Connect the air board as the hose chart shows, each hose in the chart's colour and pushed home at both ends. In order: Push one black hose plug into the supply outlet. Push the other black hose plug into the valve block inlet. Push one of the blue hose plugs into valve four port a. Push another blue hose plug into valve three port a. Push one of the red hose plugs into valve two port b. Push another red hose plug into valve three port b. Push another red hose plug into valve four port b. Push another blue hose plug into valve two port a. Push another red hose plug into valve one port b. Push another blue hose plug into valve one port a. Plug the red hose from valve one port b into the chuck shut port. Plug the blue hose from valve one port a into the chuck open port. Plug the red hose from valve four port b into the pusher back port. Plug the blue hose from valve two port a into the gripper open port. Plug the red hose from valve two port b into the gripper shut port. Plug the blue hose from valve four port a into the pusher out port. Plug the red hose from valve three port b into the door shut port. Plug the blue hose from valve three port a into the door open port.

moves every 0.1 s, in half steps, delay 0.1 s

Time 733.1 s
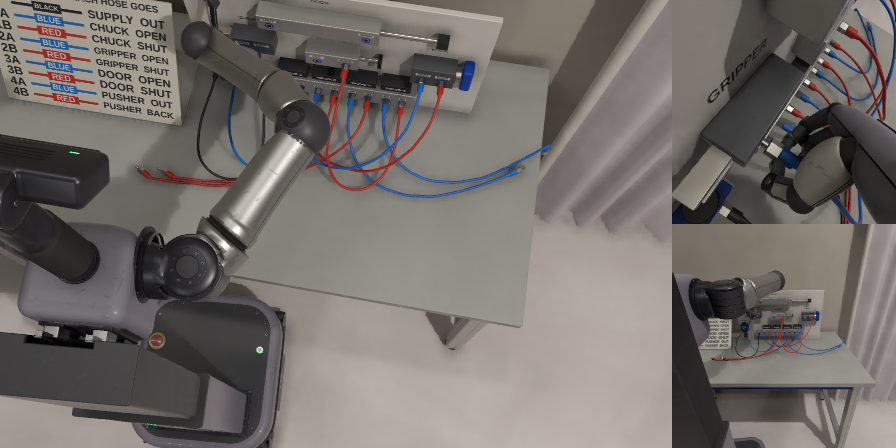C572 R446826448473586544591537484001t514528590i515547592m505538553r491536547e483763378

Rt503515492i504484488
R498496508t503516492i504483488
hold
R498496511
R498494511501500505500
R499494513504500509500
R499494513502500504500
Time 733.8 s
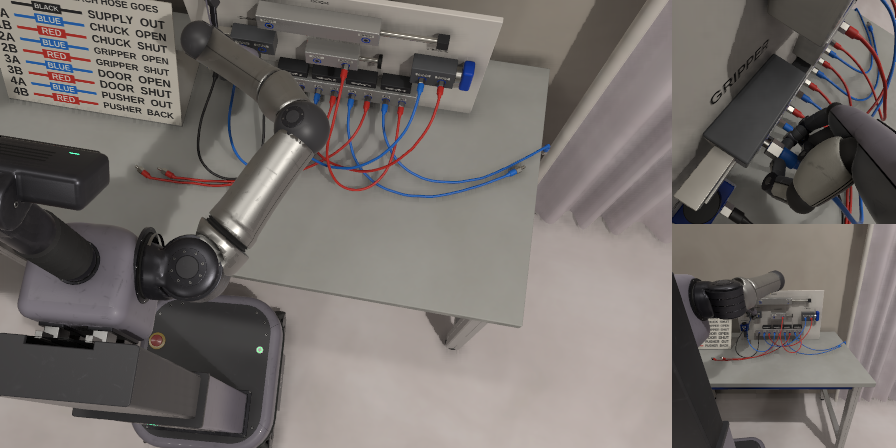C572 R446826449471585544591539484001t514529590i515547592m505538553r491536547e484763378

R499494513500500496500
R496494514498500487500
R498494515499498486500
R498494515500498493500
R496494514501498503500
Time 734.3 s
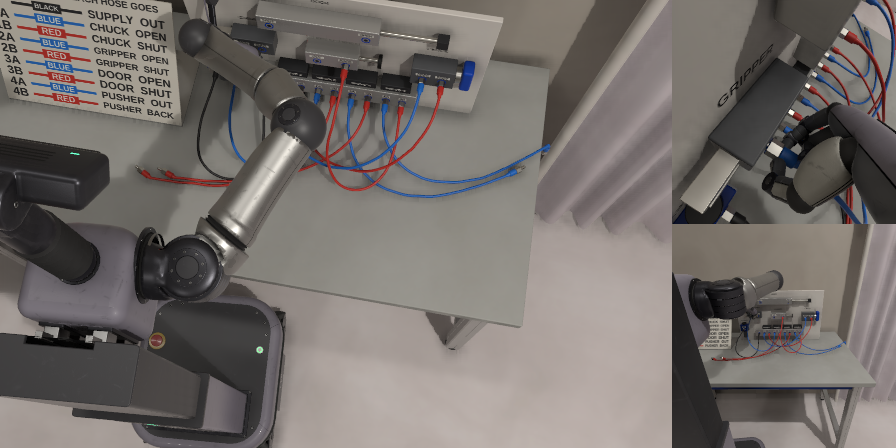C572 R446826450476587543593534484001t514529590i515547592m505538553r491536547e481762380

R497494512502500508500
R497496512
hold
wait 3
R497498505
R498500499t503512494i503486491e508506495
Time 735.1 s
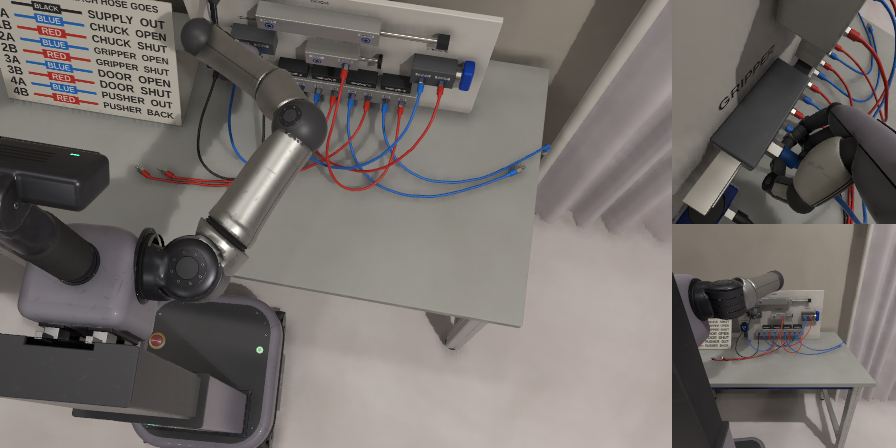C572 R446826450473586544591537484001t514529590i515547592m505538553r491536547e482763379

R499500497t501504498i501495497
R499500495501500498500t500499500i500501500
R501492491506500494500t500498500i500502500
R501486487512500488500t499497500i499503500
R498482480516500484500t499497500i500503500
